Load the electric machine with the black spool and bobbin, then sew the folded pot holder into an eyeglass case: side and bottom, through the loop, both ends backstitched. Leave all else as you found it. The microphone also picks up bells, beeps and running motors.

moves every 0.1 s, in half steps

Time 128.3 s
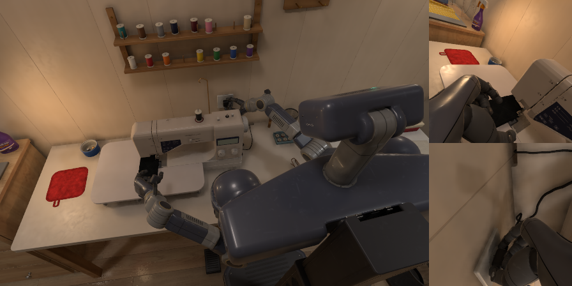C550 R509704489420500560500600501013t514526624i515572624m508536602r489568620l478542551e595695399 L430699379515547587599499483032t516486625i515421626m507456574r490459566l478461559e510720312

Rm498500501
R499494524i501491498m498500502r501496499
R498494526
R500494529m498501504
R500494531m499501505
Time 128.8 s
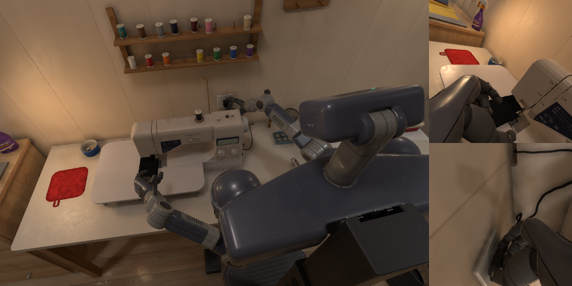C550 R509705489420500560500600501013t515525624i516571624m506536602r490568619l478542551e595695399 L430699379515547587599499483032t516486625i515421626m507456574r490459566l478461559e510720312

R501494533m499502505r501497499
R501492535m499503506
R500492537
R500492539
R499492541
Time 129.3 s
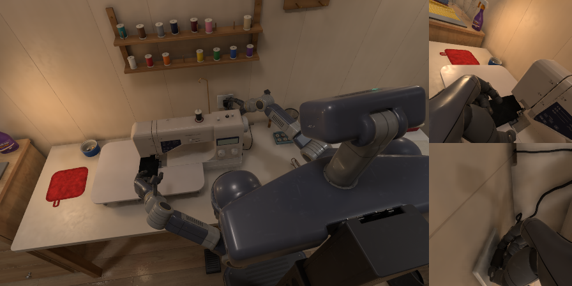C550 R509705489420500560500600501013t516525624i516571624m505535603r491567619l478542551e594695399 L431699378515546587599500483032t516486625i515421626m507456574r490459566l478461559e510720312

R500506508500500500500
Rm501502500
hold
Rm501502501
Rr501497499
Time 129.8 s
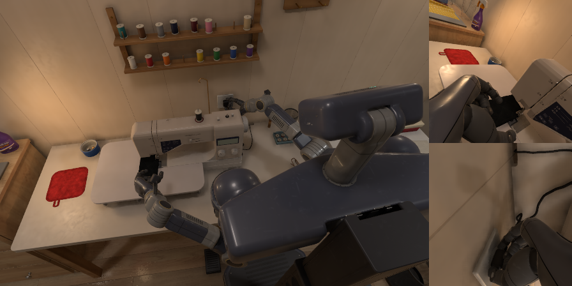C550 R509705489420499560500600502013t515524624i515570624m506535601r491567619l478542551e595696398 L430699379515547587599499483032t516486625i515421626m507456574r490459566l478461559e510720312

Ri500494499
R498504508
R499504506
R500502502
R500502500
R500502498
